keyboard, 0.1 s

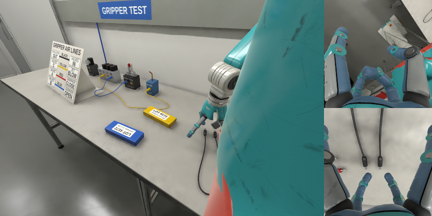R 181 356 371, 3 99 10, -48 -7 88, 109, tips 0 -95 109, 95 0 109, 0 28 123, -28 0 123. L -311 -193 57, 0 100 0, 54 0 84, 50, tips 0 32 123, 73 0 123, 0 -32 123, 17 0 79. Base. Head -57 35. Camera 411, 0 58 81, 100 0 0

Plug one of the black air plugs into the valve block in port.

R> f2 L> x1
